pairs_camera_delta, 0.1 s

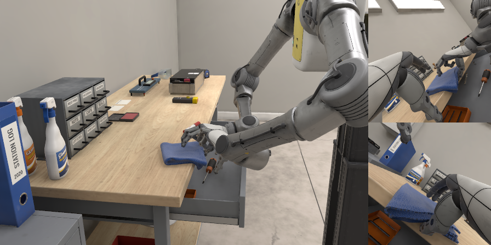R 31 103 1316, -67 72 18, -74 -62 -27, 65, tips 12 10 134, 26 91 135, 7 91 135, -11 44 71. L 86 101 1138, -32 53 78, 39 83 -40, 104, tips 9 10 133, 26 -112 135, 7 -113 135, -11 -44 71. Camera 688, -3 -95 -32

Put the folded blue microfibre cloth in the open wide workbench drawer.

R: position x=+3 y=+5 z=+2 rotation rx=+0.1 ry=-0.6 rz=-1.4 grip=-14 thumb thumb_x=+1 thumb_y=+9 thumb_z=+0 index index_x=+0 index_y=-9 index_z=+0 middle middle_x=+0 middle_y=-8 middle_z=+0 ring ring_x=+0 ring_y=+0 ring_z=+0 | L: thumb thumb_x=+0 thumb_y=+0 thumb_z=+0 index index_x=+0 index_y=+0 index_z=+0 middle middle_x=+0 middle_y=+0 middle_z=+0 ring ring_x=+0 ring_y=+0 ring_z=+0
